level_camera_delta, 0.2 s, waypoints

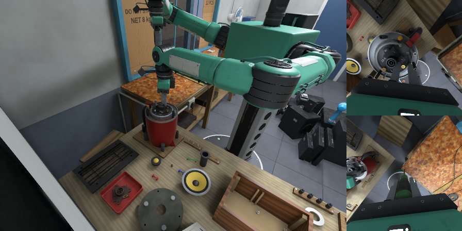R -78 200 876, 0 100 0, -22 0 97, 29. L -27 387 604, 0 100 0, 3 0 100, 21. Base. Camera 602, 2 61 79, 100 -4 0

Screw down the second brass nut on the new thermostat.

R500500500500500500471 L499500499500500500504 B500500500
